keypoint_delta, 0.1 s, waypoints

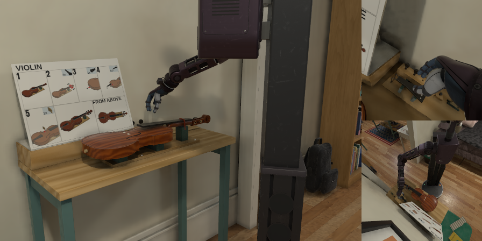R -130 320 1471, -22 97 -14, -66 -4 75, 27, tips 13 20 105, 19 59 105, 6 59 105, -8 34 56, -18 33 50. Base. Camera 1248, 0 24 97, 100 1 0

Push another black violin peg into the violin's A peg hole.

R501499500503501496497501503t500500500i500500500m500500500r500500500l500500499 B528528470
